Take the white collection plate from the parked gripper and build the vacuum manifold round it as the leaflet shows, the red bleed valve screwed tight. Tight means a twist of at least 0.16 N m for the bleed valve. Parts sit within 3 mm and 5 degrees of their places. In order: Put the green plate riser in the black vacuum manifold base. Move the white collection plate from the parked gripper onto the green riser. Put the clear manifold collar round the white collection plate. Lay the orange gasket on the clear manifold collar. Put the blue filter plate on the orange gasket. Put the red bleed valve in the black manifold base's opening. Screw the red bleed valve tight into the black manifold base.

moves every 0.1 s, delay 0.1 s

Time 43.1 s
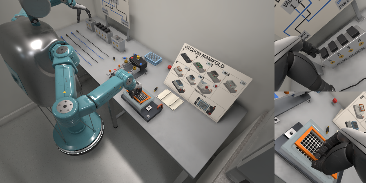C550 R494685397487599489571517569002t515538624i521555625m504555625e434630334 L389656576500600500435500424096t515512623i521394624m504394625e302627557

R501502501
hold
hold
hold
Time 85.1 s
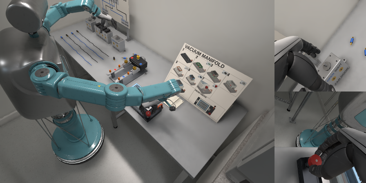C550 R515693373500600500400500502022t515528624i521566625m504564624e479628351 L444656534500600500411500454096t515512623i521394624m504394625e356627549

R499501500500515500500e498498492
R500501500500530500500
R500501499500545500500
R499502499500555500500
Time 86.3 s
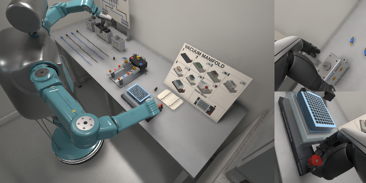C550 R515693373500600499527501596021t513528624i522565625m504564625e456625311 L444656534500600500411500454096t515512623i521394624m504394625e356627549

R497502500501536500500
R497502501501535500500
R497501501500536500500
R497501501500537500500
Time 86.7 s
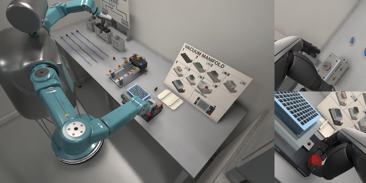C550 R515693373500600500572500569021t513528624i522566625m504564625e451625306 L444656534500600500411500454096t515512623i521394624m504394625e356627549

R497501501500538500500t507519494e508498505
R498501502500542500500
R498501502500550500500
R498501502500557500500
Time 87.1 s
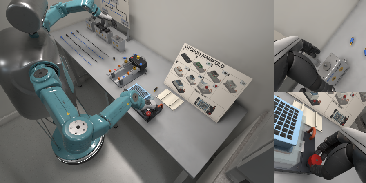C550 R515693373500600500598500520021t514529624i522566626m504564625e453624308 L444656534500600500411500454096t515512623i521394624m504394625e356627549

R499501503499561500500i498485495e538501541
R499501503499562500500
R500501502499561500500e533502549
R500501502499557500500t503511497i499491497m500496499
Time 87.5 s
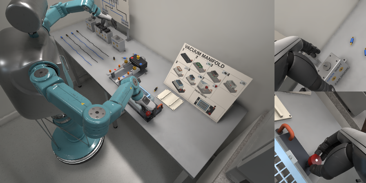C550 R515693373500600501579500439021t515529624i521567626m504564625e467625323 L444656534500600500411500454096t515512623i521394624m504394625e356627548

R500500502499548500500t500502500i500498500m500499500
R500500502499535500500t499499500i501501500m500501500
R500500502500519500500t499499500i501501500m500502500
R500499501t500498500i500502500m500502500
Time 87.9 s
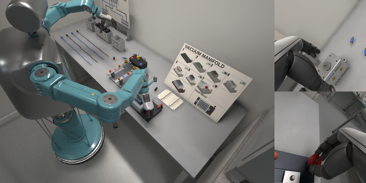C550 R515693373500600500523500403024t515528624i521568626m504565625e475627338 L444656534500600500411500454096t515512623i521394624m504394625e356627548

R500497501t500497500i500502500m500502500
R500497500500494500500t500493500i500506500m500507500
R500498500500481500500i500505500
R500499499500466500500i499503500m500505500e491492479
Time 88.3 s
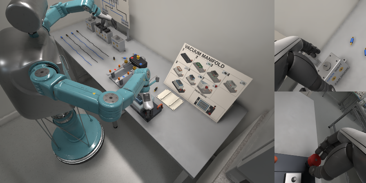C550 R515692374500600500520500402031t515524624i522572626m504569625e475627338 L444656534500600500411500454096t515512623i521394624m504394625e356627548

R500499500500451500500i499500500
R500500500500443500500
R499500499500440500500
R499500499500439500500
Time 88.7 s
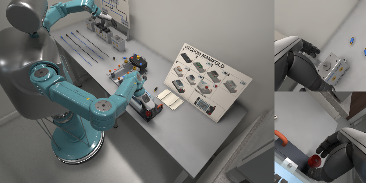C550 R515692374500600500575500434039t515520624i521574626m504574625e468625326 L444656534500600500411500454096t515512623i521394624m504394625e356627549

R500500499501439500500
R500500499501442500500
R500499499501450500500
R501499499501457500500
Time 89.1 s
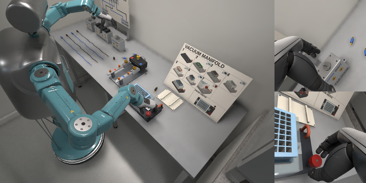C550 R514692374499600499599501515039t515520624i521574626m504574625e454625309 L444656534500600500411500454096t515512623i521394624m504394625e356627549

R501500499501461500500
R502500499501463500500
R502499499501464500500
R501499499501464500500
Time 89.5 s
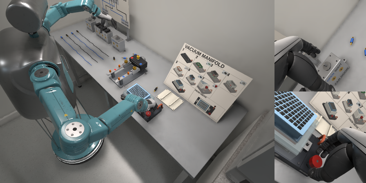C550 R514692374499600499574501567039t515520624i521574626m504574625e450624306 L444656534500600500411500454096t515512623i521394624m504394625e356627549

R501500499500463500500e512497509
R501501499500461500500
R502499500501459499500
R501500500501452500500
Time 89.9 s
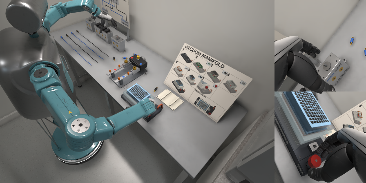C550 R515692373500600499529501596039t515520624i521574626m504574625e455624310 L444656534500600500411500454096t515512623i521394624m504394625e356627549

R501500500500444500500
R501500501500440500500
R501500501500439500500
R500501501499439500500e530504558
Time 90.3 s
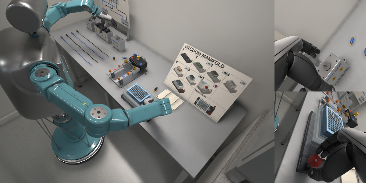C550 R516692373500600501455499589039t515520624i521574626m504574625e468627325 L444656534500600500411500454096t515512623i521394624m504394625e356627549

R499502501498439500500t501501500i500497500m500498500
R499502501498446500500t501507500i500492499m500495500
R499504501498457500500t500512500i500487499m500490500e509499532
R499503501498473499500t500511500i500487500m500489500
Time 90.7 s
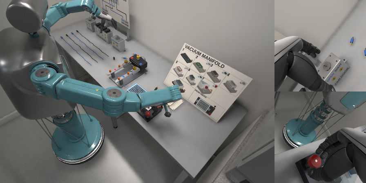C550 R516692373500600501403499525034t515522624i521571626m504570625e478629347 L444656534500600500411500454096t515512623i521394624m504394625e357627549

R499502501i500501500m500496500
Rt500503499i500498499m500501500
R500502500500500500500t500511497i500494498m501499499
Rt501518494i499488496m501496498
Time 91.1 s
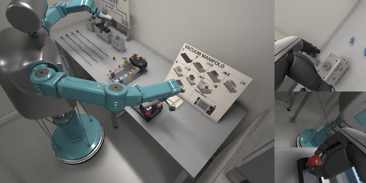C550 R515693373500600500400500502024t516526625i521567626m504564625e479628350 L444656534500600500411500454096t515512623i521394624m504394625e356628549

Rt501520494i499486496m501494498
Rt501521494i499486496m500493498
R500501501499506500500m500494498
R500501500500519500500
R500501500500534500500
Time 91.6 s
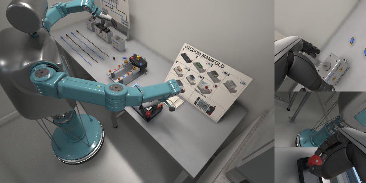C550 R515693373500600500400500505021t516527624i521565625m504563625e479628350 L444656534500600500411500454096t515512623i521394624m504394625e356628549

R499501500500549500500e488499463
R499501500500558500500
R499501499501561500500
R500501499501562500500e469494444
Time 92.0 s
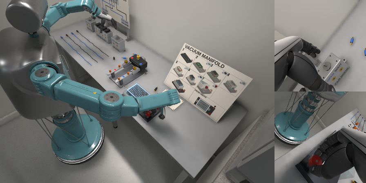C550 R515693373500600499422501563021t515527625i521565625m504563625e474628336 L444656534500600500411500454096t515512623i521394624m504394625e356627548

R500501499500562500500
R499501499501559500500
R499501499501552500500
R499501499501545500500
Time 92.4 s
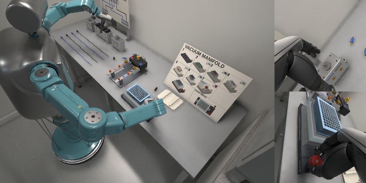C550 R515693373500600499498501600021t514528624i521565625m504563625e461625315 L444656534500600500411500454096t515512623i521394624m504394625e356627549

R499501500501541500500
R499501500501538500500
R498501500501536500500
R498501500500536500500t505520494
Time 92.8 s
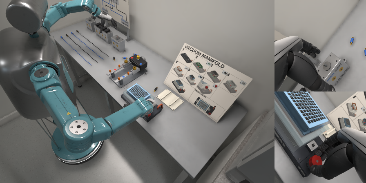C550 R515693374500600499555501583021t513528624i521565626m504564625e452624307 L444656534500600500411500454096t515512623i521394624m504394625e356627549

R498501500500537500500
R498501500500538500500
R499501500500538500500
R499501500500544500500e517497513
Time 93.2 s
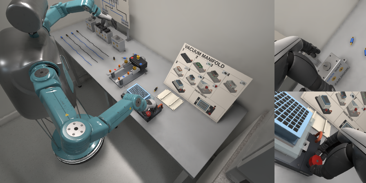C550 R515693374500600500590501544021t514529624i521565626m504565625e451625307 L444656534500600500411500454096t515512623i521394624m504394625e356627549

R498501501500554500500
R499501501500560499500i499485495m500492497
R499501501500561500500
R499501501500562500500
